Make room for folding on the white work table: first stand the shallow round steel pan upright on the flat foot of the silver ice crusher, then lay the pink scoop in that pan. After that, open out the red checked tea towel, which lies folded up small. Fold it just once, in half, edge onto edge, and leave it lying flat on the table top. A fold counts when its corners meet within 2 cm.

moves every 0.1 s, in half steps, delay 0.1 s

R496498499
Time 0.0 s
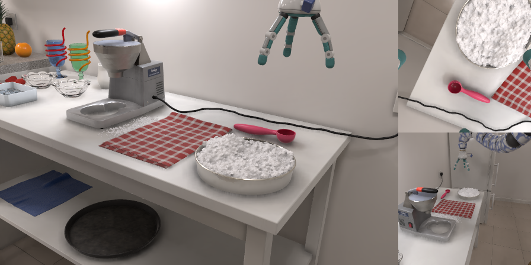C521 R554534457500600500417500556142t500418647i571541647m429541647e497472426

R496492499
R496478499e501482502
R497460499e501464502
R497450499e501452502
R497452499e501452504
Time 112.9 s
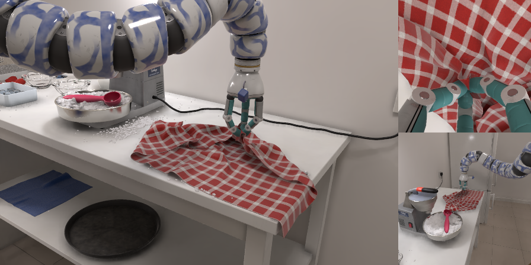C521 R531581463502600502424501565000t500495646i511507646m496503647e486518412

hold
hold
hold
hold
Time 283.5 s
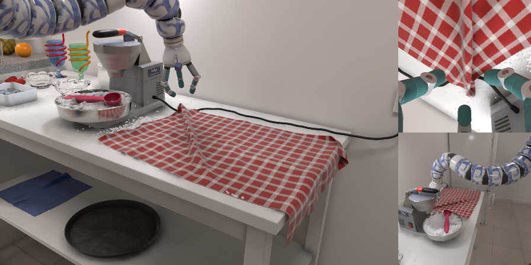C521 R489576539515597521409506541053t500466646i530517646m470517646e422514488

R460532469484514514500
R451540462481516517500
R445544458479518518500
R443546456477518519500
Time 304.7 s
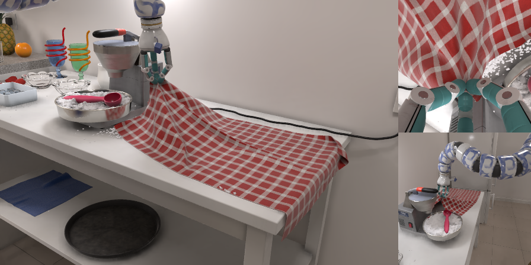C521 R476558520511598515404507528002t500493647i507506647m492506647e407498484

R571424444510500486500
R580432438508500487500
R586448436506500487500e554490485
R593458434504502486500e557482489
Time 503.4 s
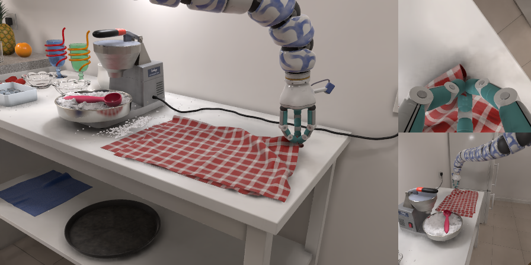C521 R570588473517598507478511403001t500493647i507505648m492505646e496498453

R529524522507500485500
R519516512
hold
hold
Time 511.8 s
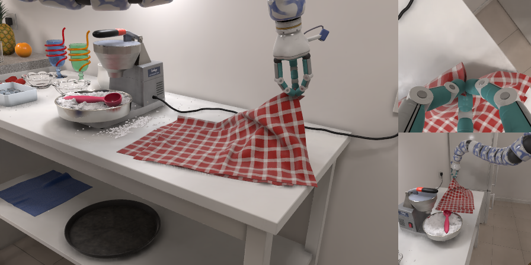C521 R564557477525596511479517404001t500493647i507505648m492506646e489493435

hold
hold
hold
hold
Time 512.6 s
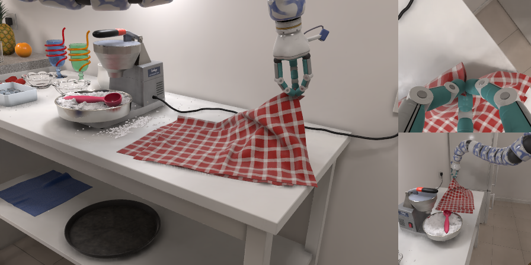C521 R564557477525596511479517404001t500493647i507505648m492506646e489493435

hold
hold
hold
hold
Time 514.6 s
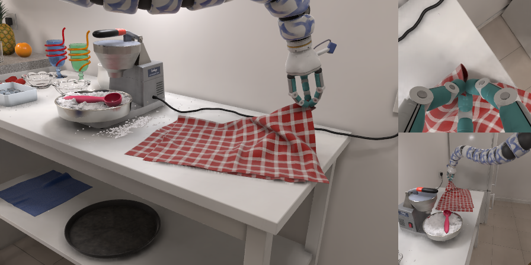C521 R579571489534593517490521403001t500493647i507505648m492506646e493499450

R544566536502490482500
R541566532502490482500
R533564529501492485500
R528558526502492487500
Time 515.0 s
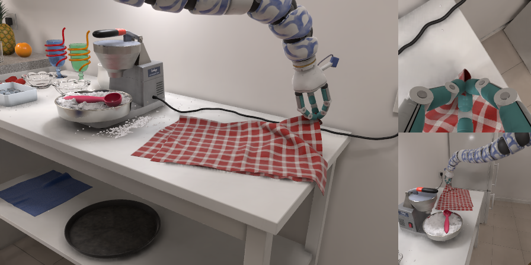C521 R586581494540590520497523403001t500493647i507505648m492505646e497500458

R520554523501494489500
R517550518501494491500
R512544515502494493500
R508542510500496494500e534506499
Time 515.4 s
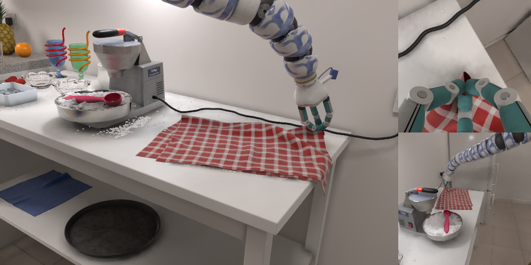C521 R590590498543588522501523403001t500493647i507505648m492505646e502499462

R507526508e525508493
R502510506501498496500e516504497
R499500503e508502497
Re504502499
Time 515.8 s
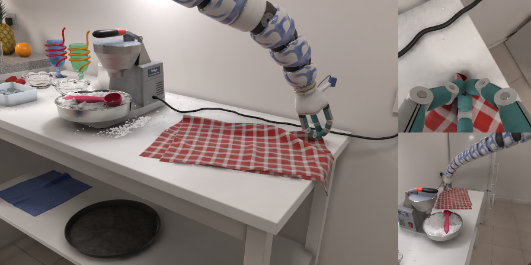C521 R591593500545587522503523403000t500493647i506505648m492505646e504500463

R495498498
hold
R496498499
R496504499
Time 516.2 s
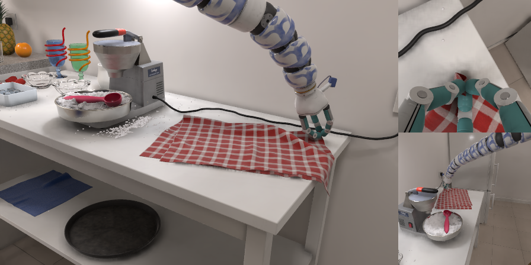C521 R591593499545586523503524403000t500493647i506505648m492505646e504500462

R496510501
R498510501
hold
hold
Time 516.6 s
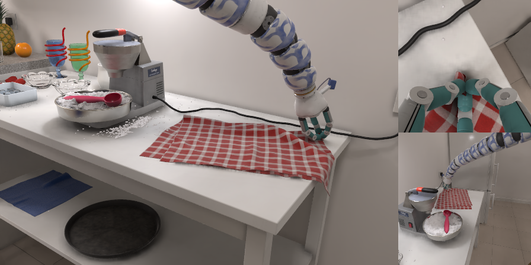C521 R592595500545586522503524403000t500493647i506505648m492505646e506501461

hold
R495496498
hold
Rt500531476i462477460m536478464
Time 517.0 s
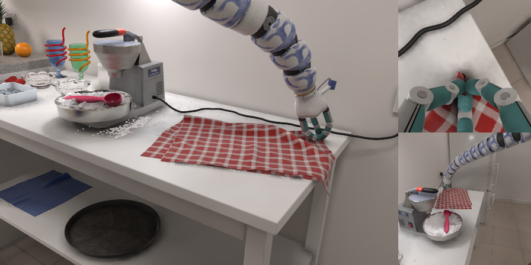C521 R592595500545586523503524403000t500493647i506505648m492505646e506501461

Rt500521484i472482473m527484476
Rt500500495i495496491m505496493
R496496499t500484500i513506499m488506500
Rt500482501i516509500m486508501
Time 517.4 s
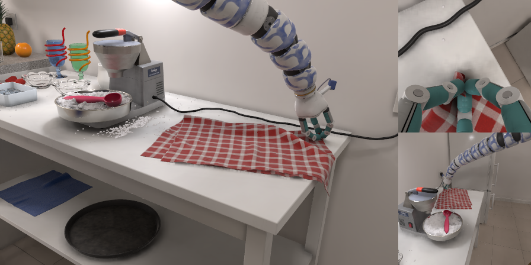C521 R592596500545586522503524403006t500488644i508505644m490505644e506501461

Rt500483502i516509502m485509502
Rt500494501i508504501m493504501
R493496498t500500501i502501500
Rt500502500
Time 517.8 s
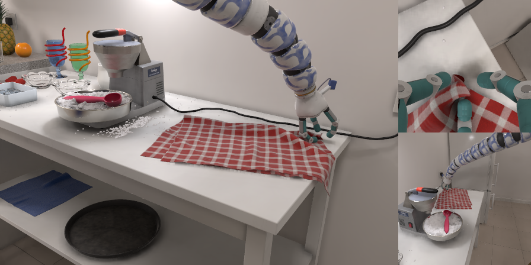C521 R592595500545586523503524403035t500474647i522513646m480512645e506501461

Ri499500501m497502502
hold
hold
R492490496501500502500t500489500i510505500m485509502e495504498
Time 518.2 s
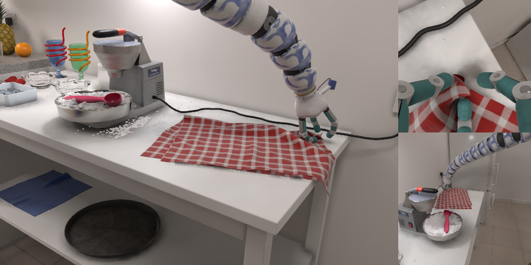C521 R592595500545586523503524403033t500475646i522513647m480512646e506501461

R492480494t500477500i520511499m471516500e485510499
R490472495500500500500m469518499e475516500
R490466497i511507500m471517498
R487464494m479512498
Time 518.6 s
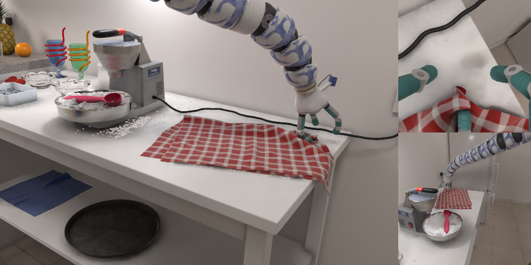C521 R591592499544587523503524403080t500453646i540523646m456526645e502504460

R487454492499498498500
R483444493497496499500m495502500
R475440490496492499500m510494502
R468438486494488500500m514492502e475512464
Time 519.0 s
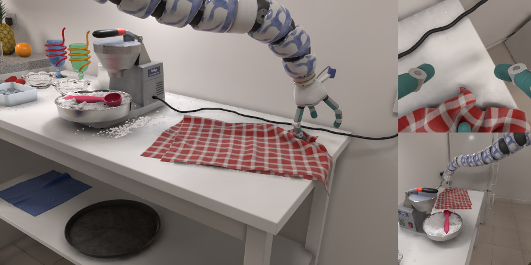C521 R588583498543587522505522403087t500452646i541524647m449529646e497509456

R460442482492486501500e474500467
R450438479490482501500m507496500e472490461
R445424477487478500500e478484455
R445430475485478501500e479484452
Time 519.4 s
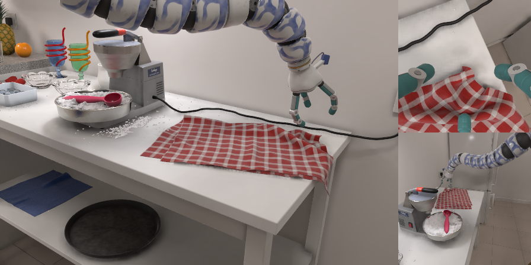C521 R580573494541589521515516402080t500452646i541524647m458524646e492510448

R451438481487480500500e486484460
R466458488492486501500e498490475
R481478494494492502500
R491488499
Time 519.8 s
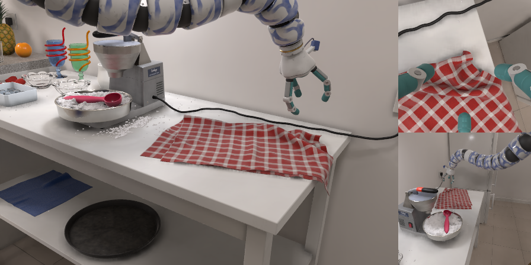C521 R575567492539590520522512403080t500452646i541524647m458524646e490508442

hold
hold
R497496499
R497496499
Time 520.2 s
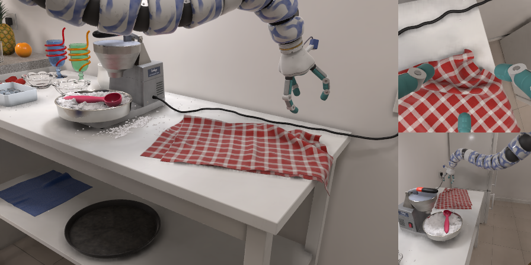C521 R575567492539590520522511403080t500452646i541524647m458524646e490508443

hold
R497494499
hold
hold
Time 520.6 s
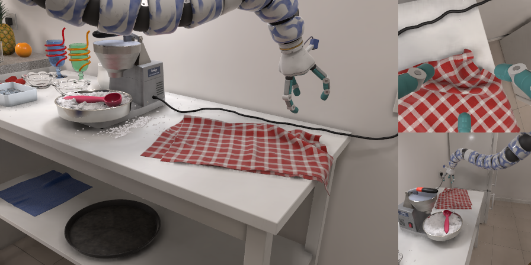C521 R575567492539590520522511403080t500452646i541524647m458524646e491508442

hold
hold
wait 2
R482504496497494503500t500491500i509505499m492505500
R461510490494490506500t500485500i513507499m487508500
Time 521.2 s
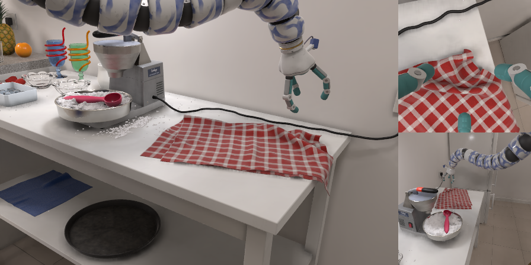C521 R574567492539590519523511403084t500450647i543525647m457525646e490508442

R435520484487482513500i512506500
R416528478485476518500
R402536475480470522500
R393540473479468524500
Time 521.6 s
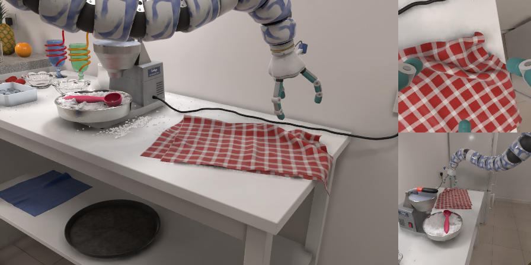C521 R563571489530594517533506406110t500437646i555531647m446531646e488511438

R388546471477468525500
R391548472478468527500
R398556474480470528500
R407568475480472528500
